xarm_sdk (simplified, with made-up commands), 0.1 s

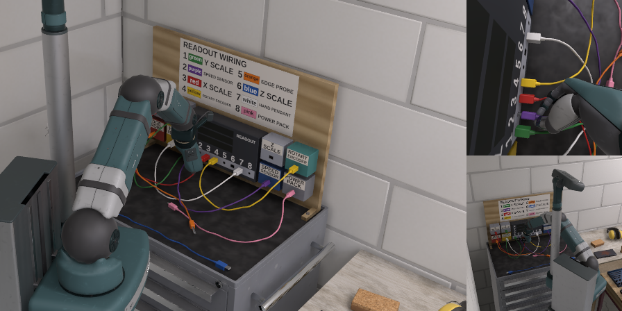R 137 699 59, -23 80 -55, 38 -45 -81, 0, tips 13 32 124, 20 43 117, 5 40 64. Base. Camera 471 -1155 1118, -10 87 -48, 99 15 6
arm.set_servo_cartesian([137.2, 698.6, 59.4, -124.4, -11.7, 24.0])
arm.set_gripper_position(0)
arm.move_thumb(13.2, 31.8, 124.3)
arm.move_index(20.0, 42.8, 116.8)
arm.move_middle(5.1, 39.9, 63.8)
base.move(0.0, 0.0, 0.0)

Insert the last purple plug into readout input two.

arm.set_servo_cartesian([140.4, 705.5, 61.4, -123.9, -11.6, 23.8])
arm.move_thumb(20.1, 40.9, 122.4)
arm.move_index(20.0, 34.0, 110.8)
arm.move_middle(5.0, 39.5, 64.4)
